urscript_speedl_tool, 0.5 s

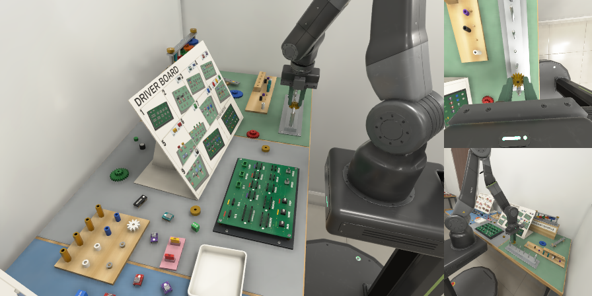R 247 476 857, 4 99 16, 97 0 -25, 22. Camera 1372, 0 62 79, 100 -1 0

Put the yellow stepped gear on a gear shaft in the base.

speedl(in_tool([-0.005, 0.001, 0.026, 0.00, 0.00, 0.00]), a=5)
rq_move(255)
